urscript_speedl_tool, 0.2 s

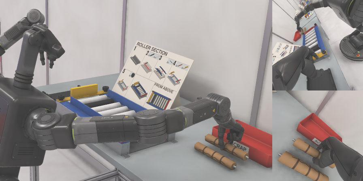R 387 734 1499, -1 100 0, 78 0 63, 14, tips 15 26 124, 15 67 125, 6 44 69, -10 40 61, -21 40 55. L -375 580 1931, 0 100 1, -73 -1 68, 26, tips 15 -18 125, 15 -75 126, 6 -43 74, -10 -40 66, -21 -39 60. Base. Camera 1598, 2 33 94, 100 -6 0

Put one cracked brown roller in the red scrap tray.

speedl(in_tool([0.002, -0.001, -0.110, 0.00, 0.00, 0.00]), a=5) # right
rq_move(255) # right
set_thumb([0.000, 0.000, 0.000]) # right
set_index([0.000, 0.000, 0.000]) # right
set_middle([0.000, 0.000, -0.008]) # right
set_ring([0.000, 0.000, -0.006]) # right
set_little([-0.001, 0.000, -0.006]) # right
speedl(in_tool([0.000, 0.000, 0.000, 0.00, 0.00, 0.00]), a=5) # left
rq_move(185) # left
set_thumb([0.000, 0.000, 0.000]) # left
set_index([0.000, 0.000, 0.000]) # left
set_middle([0.000, 0.000, 0.000]) # left
set_ring([0.000, 0.000, 0.000]) # left
set_little([0.000, 0.000, 0.000]) # left
set_base([0.000, 0.000, 0.00])
